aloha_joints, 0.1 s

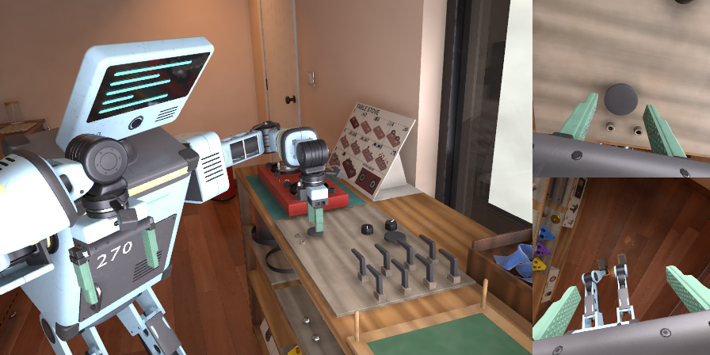R joints 137 45 -75 125 -61 104 -94, 352 -175 1110, 0 0 -100, 0 -100 0, 110. L joints -56 89 87 126 92 -93 84, 354 433 948, 0 0 -100, 75 -66 0, 59. Torso joints 403. Base. Camera 929 -491 1479, -59 74 -33, 79 60 -8
[-0.973, 1.546, 1.517, 2.207, 1.613, -1.629, 1.460, 0.54, 2.386, 0.784, -1.317, 2.182, -1.072, 1.819, -1.649, 1.00, 0.403, 0.000, 0.000, 0.000]

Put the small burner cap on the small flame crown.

[-0.986, 1.547, 1.495, 2.205, 1.593, -1.601, 1.457, 0.54, 2.386, 0.784, -1.317, 2.181, -1.072, 1.819, -1.649, 1.00, 0.403, 0.000, 0.000, 0.000]
